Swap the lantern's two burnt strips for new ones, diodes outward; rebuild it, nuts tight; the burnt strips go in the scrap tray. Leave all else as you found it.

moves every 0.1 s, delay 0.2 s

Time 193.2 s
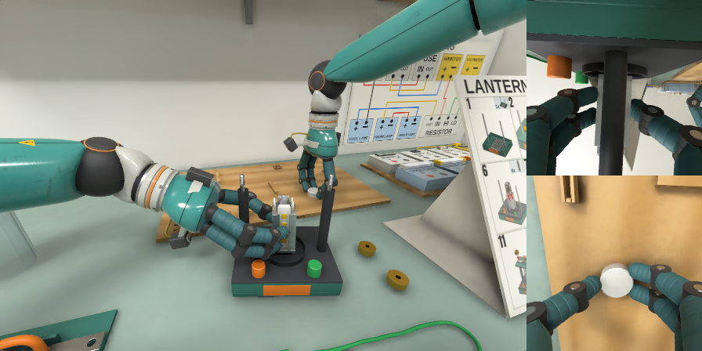C524 R526558362500600500464500593023t500480643i512521645m488521645e567471305 L499547312592538500500500600025t500521645i512478646m488479646e404507252 E484524

Rm500486496
Ri500486496
hold
hold
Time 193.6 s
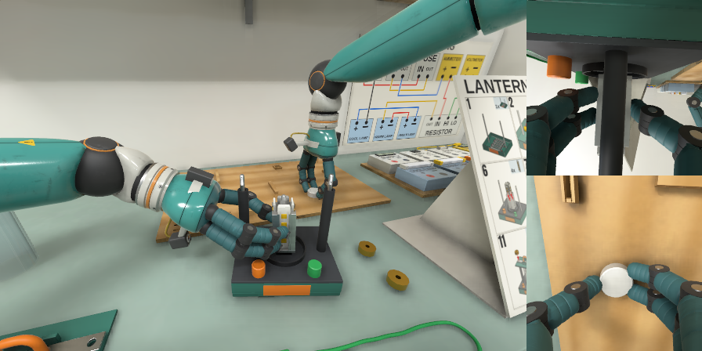C524 R526558362500600500464500593022t500480643i512520645m488520645e567471305 L499547312592538500500500600025t500521645i512478646m488479646e404507252 E484524

R500496500
R500492500
R500488500
R500486500
R500490500
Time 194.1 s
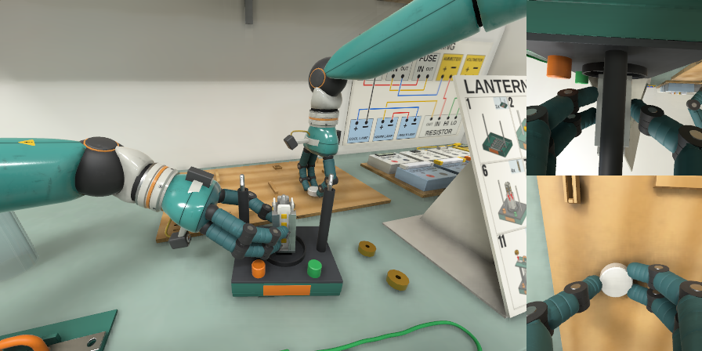C524 R526556362500600500464500593022t500480643i512520646m488519646e567470305 L499547312592538500500500600025t500521645i512478646m488479646e404507252 E484524

hold
hold
R500500500
R500498500
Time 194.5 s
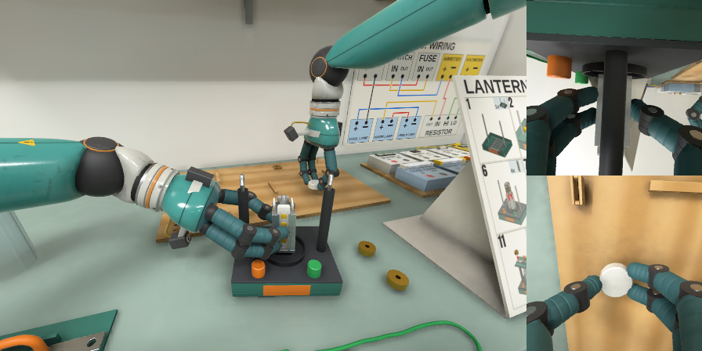C524 R526553362500600500464500593022t500480643i512520646m488519646e568468305 L499547312592538500500500600025t500521645i512478646m488479646e404507252 E484524

R499488498
R497478493e505481498
R491473481
R485474468
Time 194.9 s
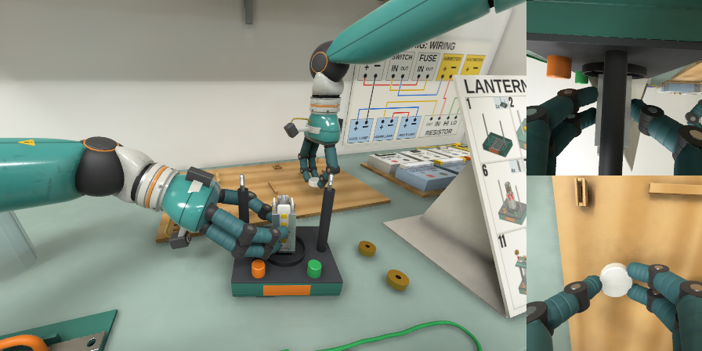C524 R526549361500600500464500593022t500480643i512520646m488519646e569467305 L499547312592538500500500600025t500521645i512478646m488479646e404507252 E484524

R481474457
R478473452
R477473449e507471492
R477474449e502473493
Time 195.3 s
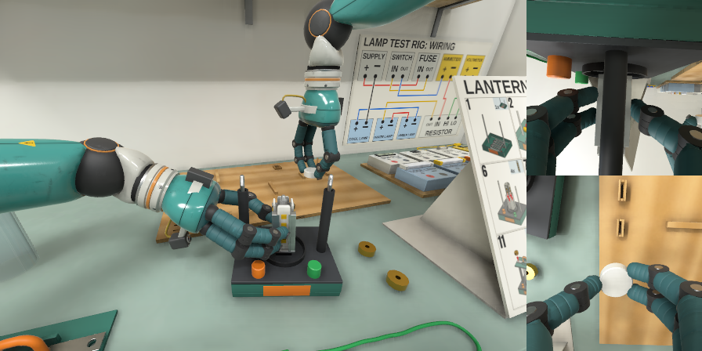C524 R519538346500600501464500593022t500480643i512520646m488519646e574455303 L499547312592538500500500600025t500521645i512478646m488479646e404507252 E484524

R476473449e499475493
R477475450e495478494
R480481456
R483490464
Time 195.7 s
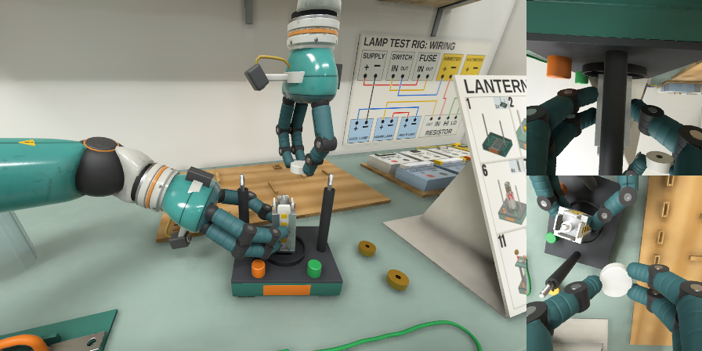C524 R509526324500600501464499593022t500480643i512520646m488519646e576443300 L499547312592538500500500600025t500521645i512478646m488479646e404507252 E484524

R490504478
R495515491
R499513498
hold
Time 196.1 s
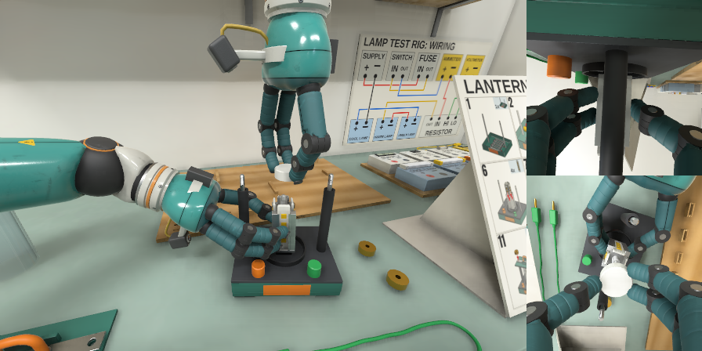C524 R504524311500600500464500593022t500480643i512520646m488519646e573438299 L499547312592538500500500600025t500521645i512478646m488479646e404507252 E484524

R500500500
hold
R500501501
R499504501
R499508501
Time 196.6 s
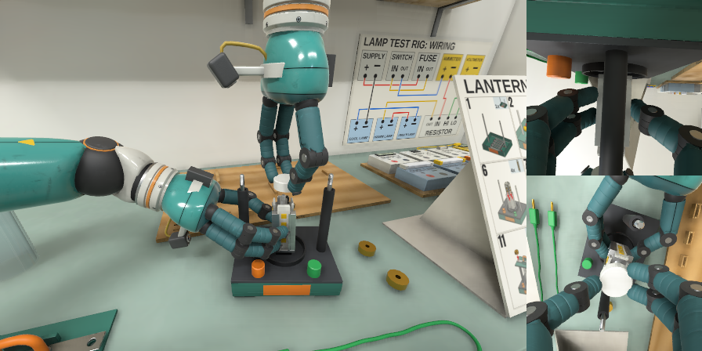C524 R503527311500600500464500593022t500480643i512520646m488519646e572440299 L499547312592539500500500600025t500521645i512478646m488479646e404507252 E484524

hold
R500502500
hold
hold
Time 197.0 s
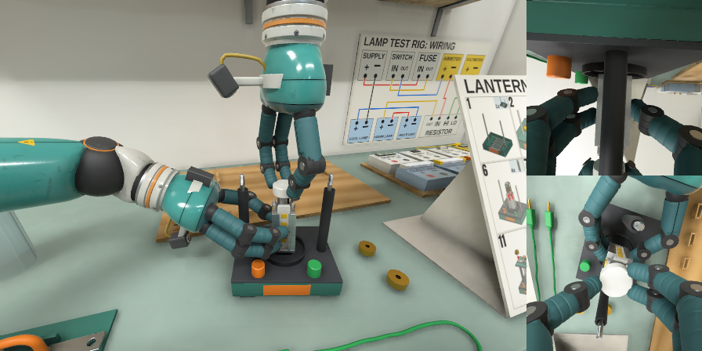C524 R503529311500600500464500593022t500480643i512520646m488519646e571441300 L499547312592538500500500600025t500521645i512478646m488479646e404507252 E484524

R499501501t500520492i500482493m500483493
R498502501
R498502501t500521491i500481492m500482493
R499502500
R500502500i500481493
